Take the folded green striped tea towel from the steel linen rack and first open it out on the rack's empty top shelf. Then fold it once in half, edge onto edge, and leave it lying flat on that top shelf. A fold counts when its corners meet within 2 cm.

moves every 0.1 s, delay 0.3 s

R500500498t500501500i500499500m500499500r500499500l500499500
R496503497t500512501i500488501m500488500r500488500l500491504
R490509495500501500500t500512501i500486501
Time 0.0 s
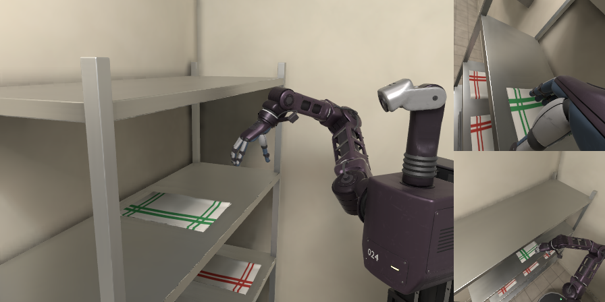C514 R523571501500600500408500460081t513490603i518589604m503590605r489590602l476588586e600549539

R482517491500502501500t500514500i500487500m500488500r500489500l500492504
R475524488500503501500t500511500i500491500m500489500r500489500l501490503
R470528487499504501500t500512500m500496500r500492500l501493502
R468530486499504501500t500504500i500497500m500496500r500496500l500495501
R469530486500504502500t501512499i500494500m500497500r500498500l500498500
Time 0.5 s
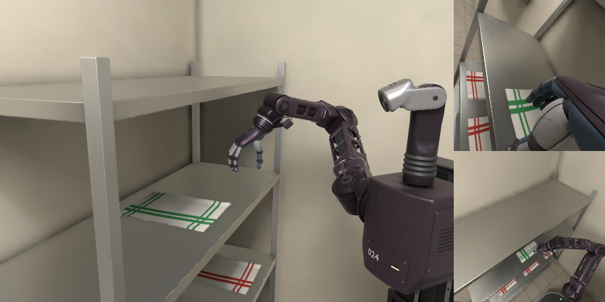C514 R518576498499600500407499462057t513505604i518573605m503576605r490576602l476578590e596549540

R469530486500504502500t502523495i500487498m500492499
R469530486499504502500t500497500i500501500m500498500
R469530486499504502500e465501495
R470530488500504502500t499485502
R472530490500504501500m500501500
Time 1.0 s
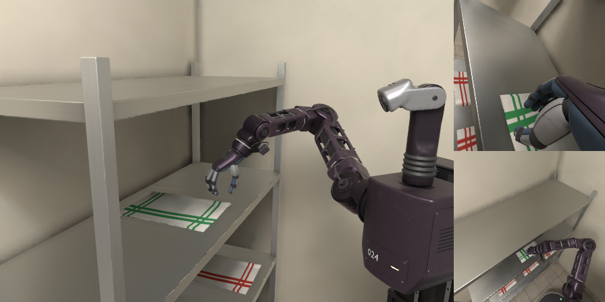C514 R501593492498600499405498469026t514526602i518561605m503567605r490569602l477570592e580547539

R477526493500504500500
R484520496501503499500
R491512498
hold
R500500499
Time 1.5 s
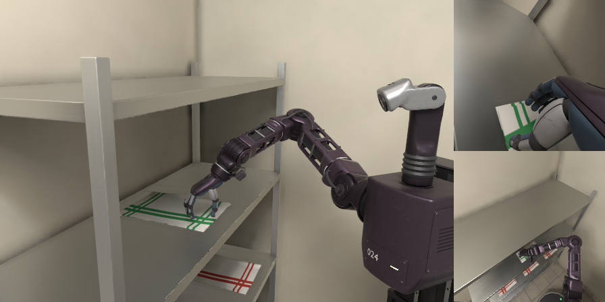C514 R487608487498600499403498476046t513510605i518569605m503568605r490569602l477570592e562550536

hold
hold
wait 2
R501499497
hold
hold
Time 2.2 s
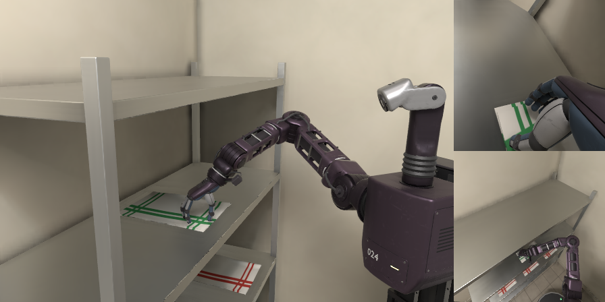C514 R485610487498600499403498477046t513510605i518569605m503568605r490569602l477570592e559552535

R500500499
R500501500
R500502500
R500503500
R501503501
R501503500
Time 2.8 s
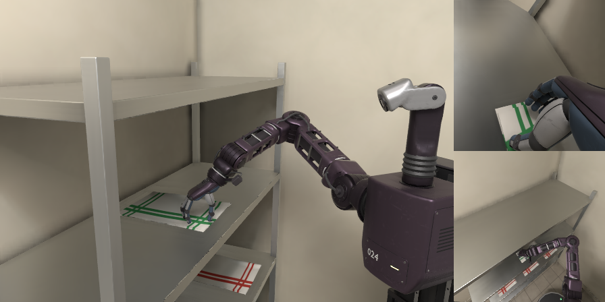C514 R485610487498600499403498477046t513510605i518569605m503568605r490569602l477570592e559552535

R501504499
R500505499
R500504499
R500504499
R500500499
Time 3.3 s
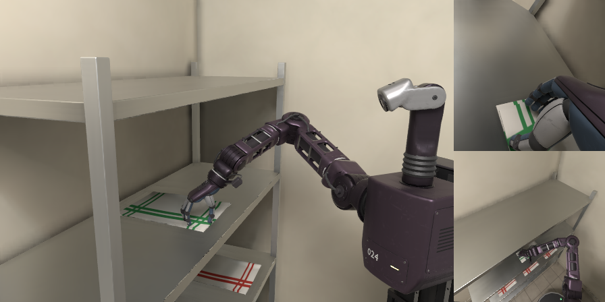C514 R485612487498600499403498477046t513510605i518569605m503568605r490569602l477570592e559553536

hold
hold
hold
hold
hold
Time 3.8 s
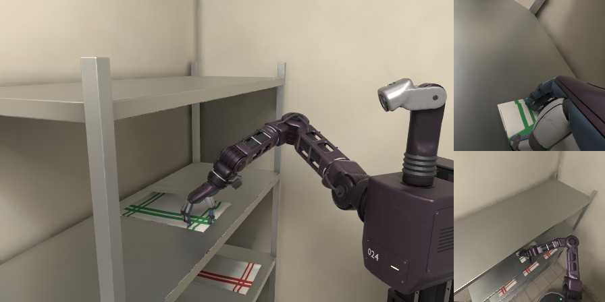C514 R485613487498600499403498477046t513510604i518569605m503568605r490569602l477570592e558553536

R500501499
R501503499
Rt500501500
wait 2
Rt500505500i500495500m500495500r500495500l500496500
hold
Ri500495500m500495500r500495500l500496500
Rt500504500i500495500m500495500r500495500l500496500
